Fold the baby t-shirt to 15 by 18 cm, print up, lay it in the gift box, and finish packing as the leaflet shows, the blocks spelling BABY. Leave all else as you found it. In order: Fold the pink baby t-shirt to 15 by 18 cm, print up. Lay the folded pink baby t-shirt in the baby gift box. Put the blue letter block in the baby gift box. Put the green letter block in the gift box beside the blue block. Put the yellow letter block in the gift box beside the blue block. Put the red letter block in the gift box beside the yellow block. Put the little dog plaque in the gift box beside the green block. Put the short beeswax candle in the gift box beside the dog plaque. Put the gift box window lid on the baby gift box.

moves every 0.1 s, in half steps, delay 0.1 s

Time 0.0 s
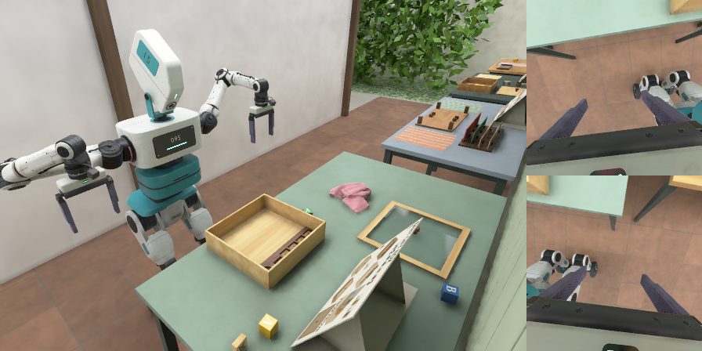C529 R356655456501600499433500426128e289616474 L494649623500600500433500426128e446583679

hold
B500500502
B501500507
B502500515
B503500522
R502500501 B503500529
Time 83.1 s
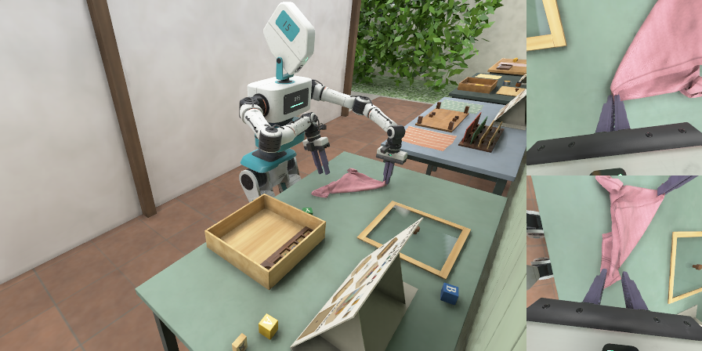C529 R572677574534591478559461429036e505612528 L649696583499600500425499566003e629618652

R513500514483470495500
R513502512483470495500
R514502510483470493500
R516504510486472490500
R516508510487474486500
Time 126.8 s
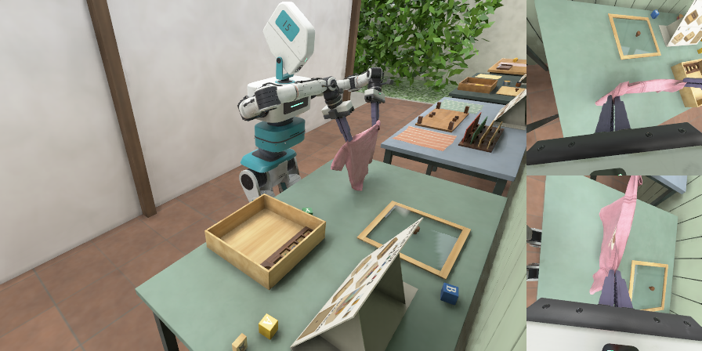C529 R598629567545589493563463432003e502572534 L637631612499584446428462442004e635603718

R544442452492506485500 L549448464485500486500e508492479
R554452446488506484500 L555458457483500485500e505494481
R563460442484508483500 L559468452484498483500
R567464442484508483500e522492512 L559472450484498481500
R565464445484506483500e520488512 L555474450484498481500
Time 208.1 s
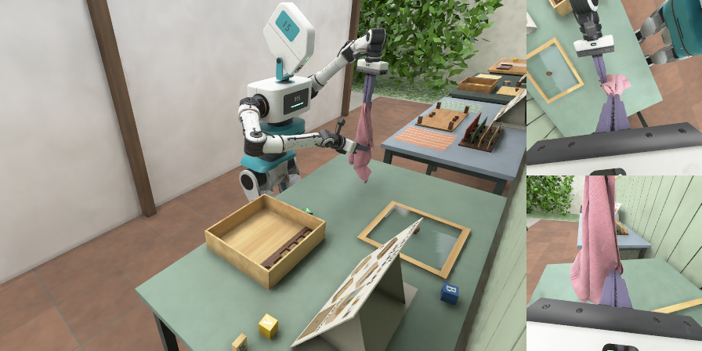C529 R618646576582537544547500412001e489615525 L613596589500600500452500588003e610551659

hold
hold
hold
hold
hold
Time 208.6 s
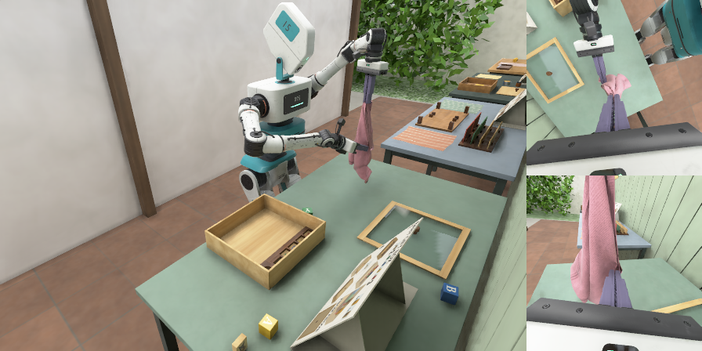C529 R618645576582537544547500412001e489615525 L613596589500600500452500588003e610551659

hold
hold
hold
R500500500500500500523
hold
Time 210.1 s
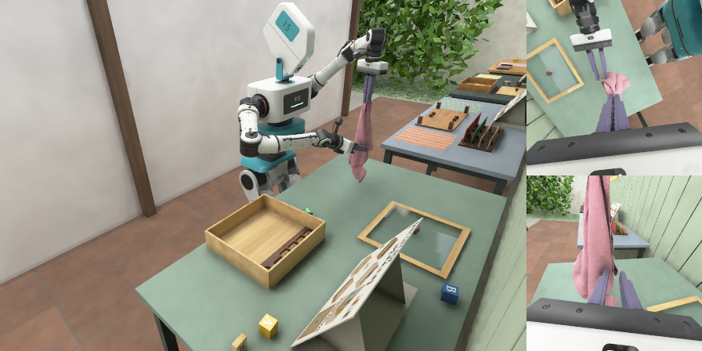C529 R613643572582537544547500412024e483616525 L613596589499600500452500588003e610551659

R477488484
R488492491
R497498497
hold
hold
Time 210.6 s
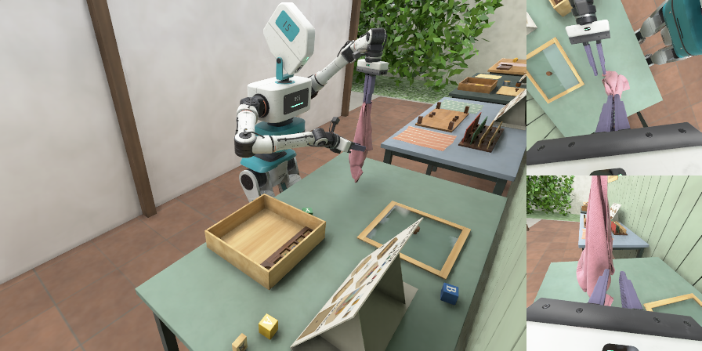C529 R610642569582537544547500412024e480616525 L613596589500600500452500588003e610551659

hold
hold
hold
hold
hold
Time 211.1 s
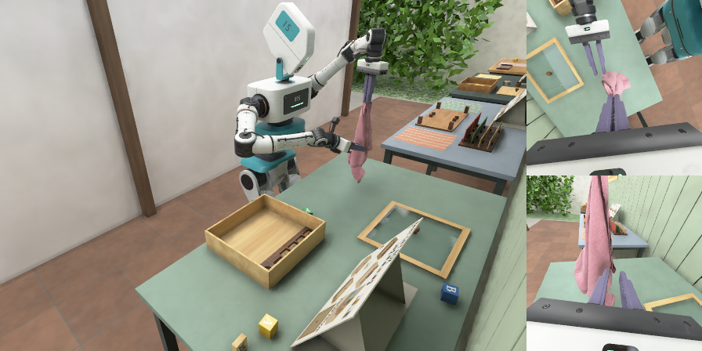C529 R610642569582537544547500412024e480616525 L613596589500600500452500588003e610551659

hold
hold
hold
hold
hold
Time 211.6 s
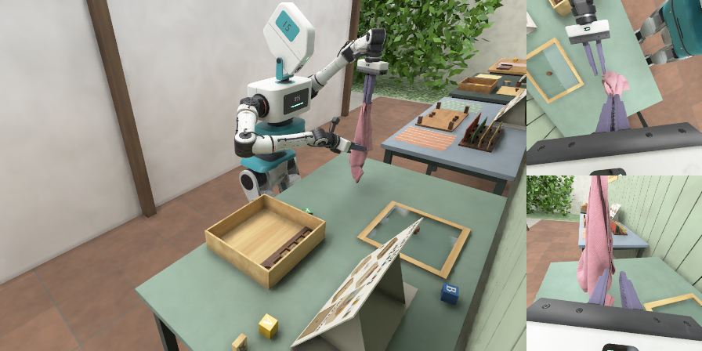C529 R610642569582537544547500412024e480616525 L613596589500600500452500588003e610551659

hold
hold
hold
hold
hold
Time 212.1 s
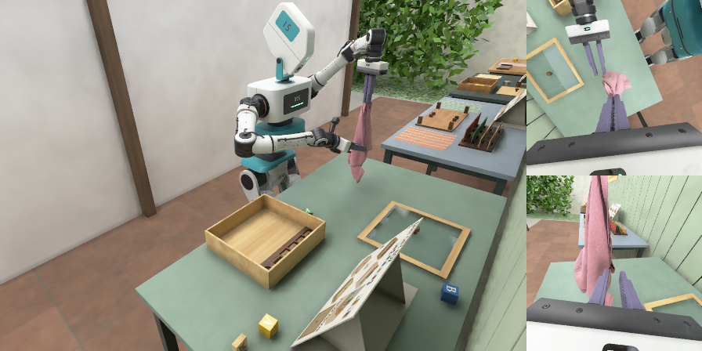C529 R610642569582537544547500412024e480616525 L613596589500600500452500588003e610551659

hold
hold
hold
hold
hold
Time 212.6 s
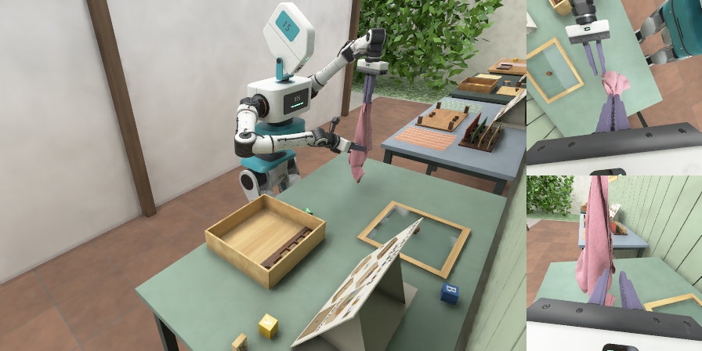C529 R610642569582537544547500412024e480616525 L613596589500600500452500588003e610551659

hold
hold
hold
R494504492 L498506508500498500500
R488508484 L495514517
R479512478499500502500 L493522525500496500500
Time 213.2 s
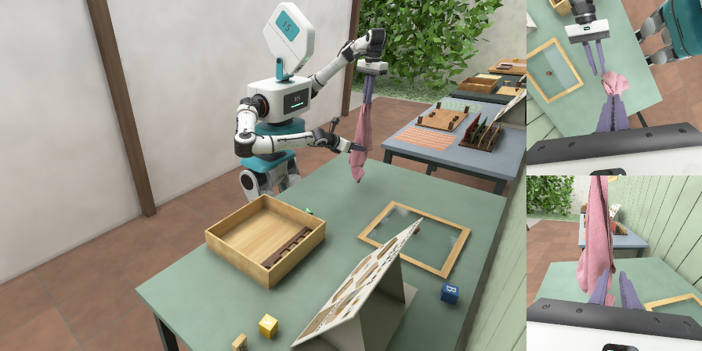C529 R609642568582537544547500412024e478617525 L613597590500600500452500588003e611551662

R474516472 L494526531e514494539
R477518471498500501500 L496530530499496502500
R484522475 L498530522499496502500
R498526477499500504500 L507532512502496501500
R506532479499498504500 L516534502502496501500
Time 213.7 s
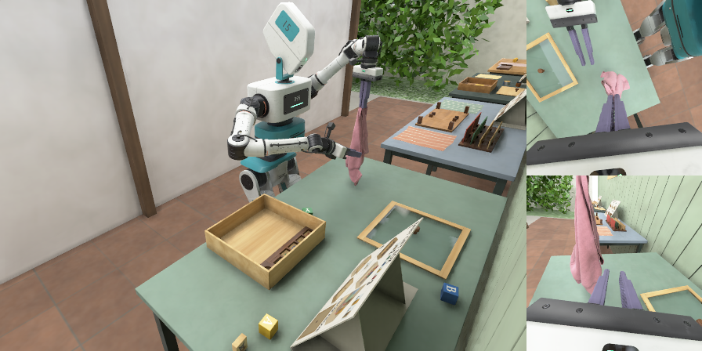C529 R604647561581539543547500412024e473619526 L612605598499600500449500586003e616551670

R515532483499498504500e516510500 L522534494500496500500
R520536487497500503500e523508500 L526534488500496500500
R523534490497500503500e527510501 L527534484500496500500
R523534492499498504500e531512502 L529534483498496499500
R522530494499498504500 L529534483499496498500
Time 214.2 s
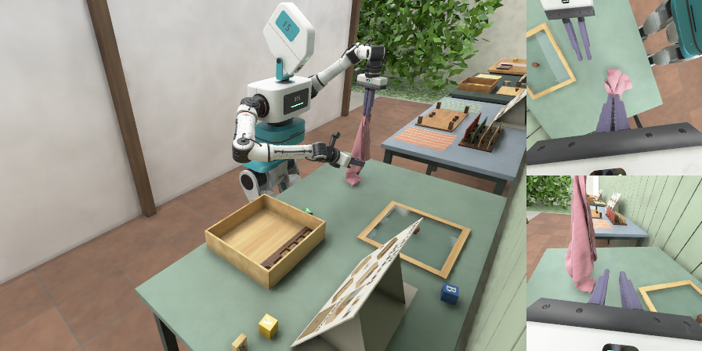C529 R609657557579542544549501413024e480623526 L619615595499600500446499584003e619556667

R522530494497500503500 L530534481
R520530493 L532532480498498499500e506514485
R520530495498500501500 L535530478497498497500
R519528497497500503500 L535528476495500497500
R519530497 L533528476495500497500
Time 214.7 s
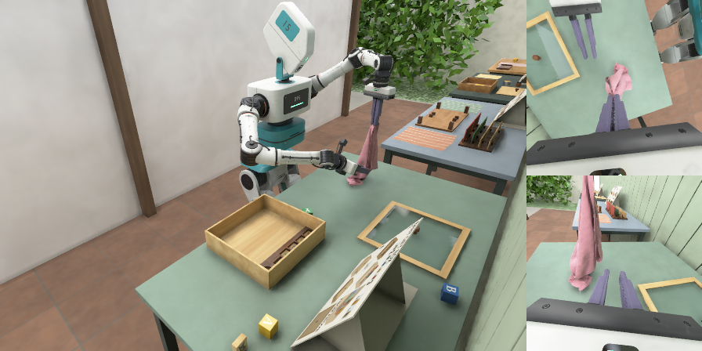C529 R615665556578545544549500413024e487626528 L628624589501600499444501583003e621561663

R520528495499500502500 L533530476495500497500
R519526497499498502500 L533530476495500497500
R517526498497498503500 L535528478495500497500
R517526498 L532528482497500497500e502514486
R513520497 L527522484497500497500
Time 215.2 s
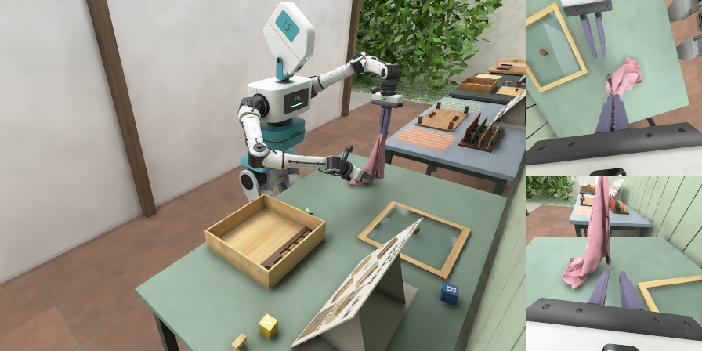C529 R621674555576548545551500414024e494630530 L638633583503600494444507583003e623566659

R509514498499500502500 L518516486497500497500
R504506499 L510508492
hold
hold
R500500500
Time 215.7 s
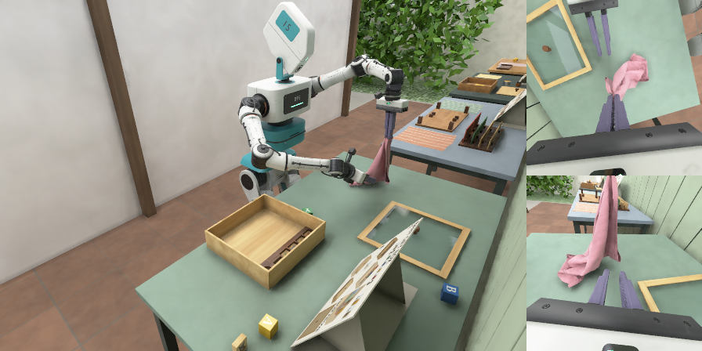C529 R622675555575548545551500414024e495631530 L641635581505600493445508583003e623568658

hold
hold
hold
hold
hold
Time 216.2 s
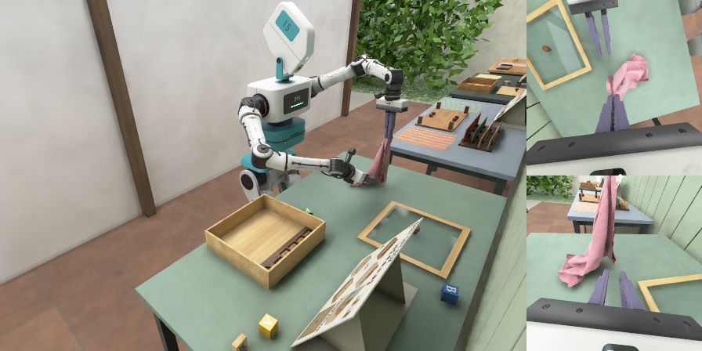C529 R622676555575549544551500414024e495631530 L641635581504600493445508583003e623568658

hold
hold
hold
hold
hold
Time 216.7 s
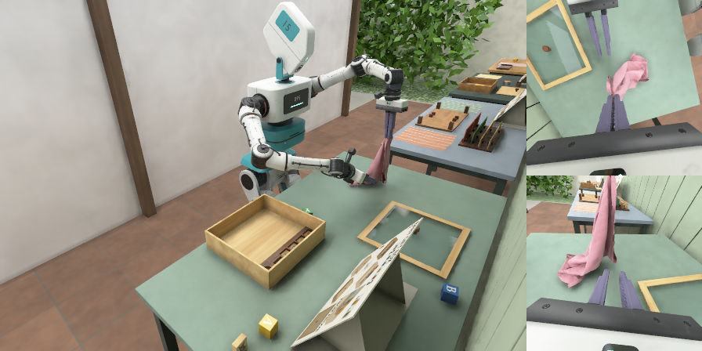C529 R622675555575548544551500414024e495631530 L641635581504600493445508583003e623568658

hold
hold
hold
hold
hold
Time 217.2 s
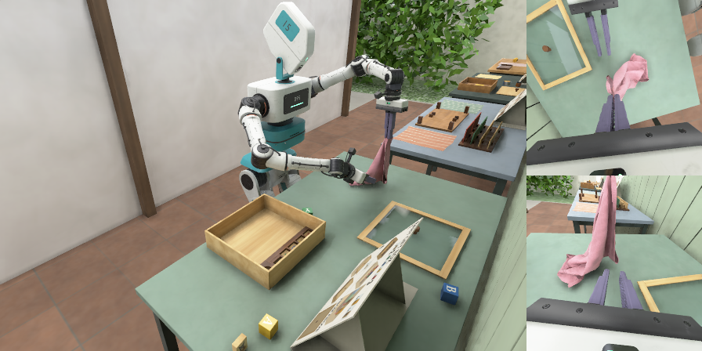C529 R622675555575548544551500414024e495631530 L641635581504600493445508583003e623568658

R505504503500498500506
R513506506500496500500
R522510510500492500500
R530512512500490500500
R531514515500490500500
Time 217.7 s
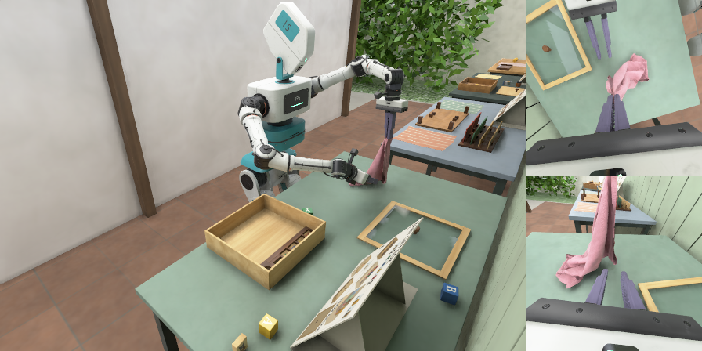C529 R626677556573548548555500416030e502633533 L641635581505600493445508583003e623568658

R529514514500490500500
R532514513498490499500
R536514514498490501500
R535514518499490502500
R530514518500490500500
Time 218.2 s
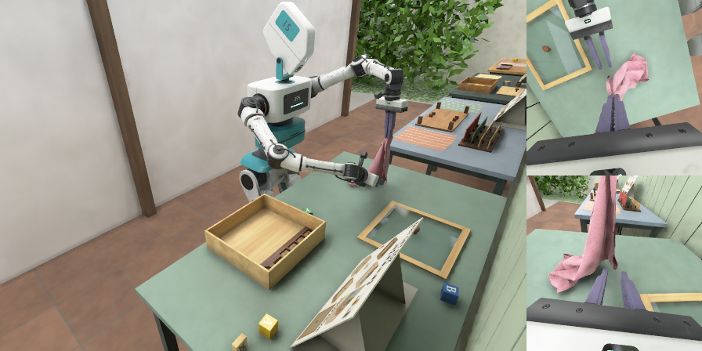C529 R635681561567549555563500423030e517635540 L641635581505600493445508583003e623568658

R526512517
R524510517498498499500
R524510517e533496517
R524510517500500500500e530494518
R521508516
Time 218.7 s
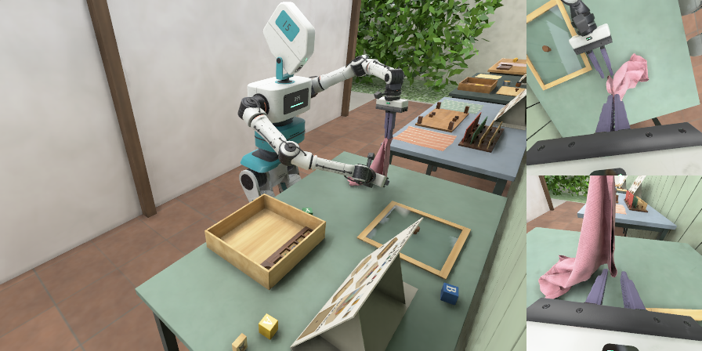C529 R642684566565549558567500426030e526635547 L641635581504600493445508583003e623568658

R513506514
R507504506
R501502502
hold
hold
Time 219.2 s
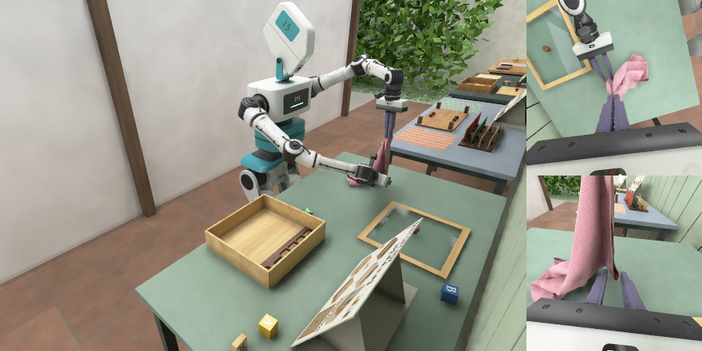C529 R645685568565549558567500425030e528635549 L641635581504600493445508583003e623568658

R500500500
hold
R500500500500500500494
R503504505
R504506507500500500482
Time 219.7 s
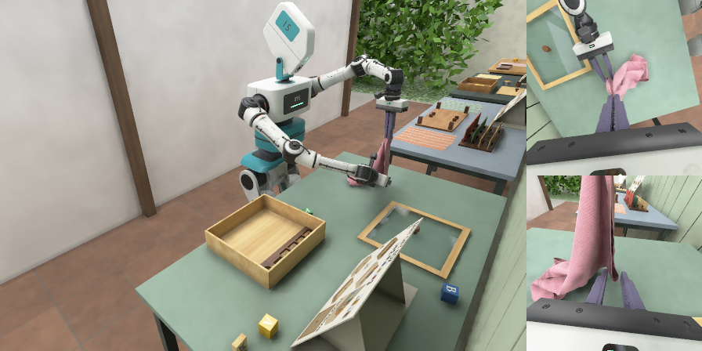C529 R645686569565549558567500425024e529635549 L641635581504600493445508583003e623568658

R502504507
R499502502500500500497
hold
R501500498500500500495
R501500498500500500495
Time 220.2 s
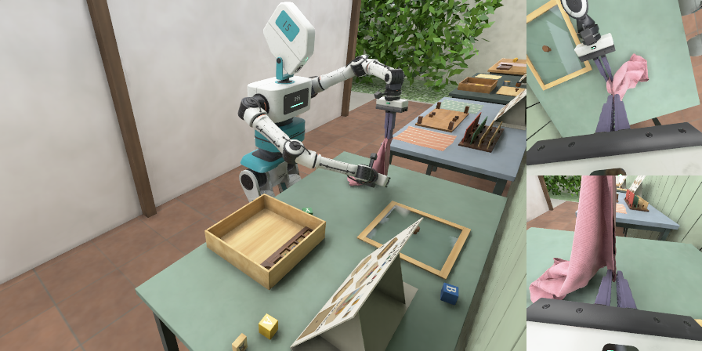C529 R645687569565549558567500425003e529636550 L641635581504600493445508583003e623568658

hold
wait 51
R490492497497498503500 L497496503500498500500
R477484492492498508500 L494490509
R464476486489498511500 L488484513502496501500
R453470483488498513500 L485482517502494501500
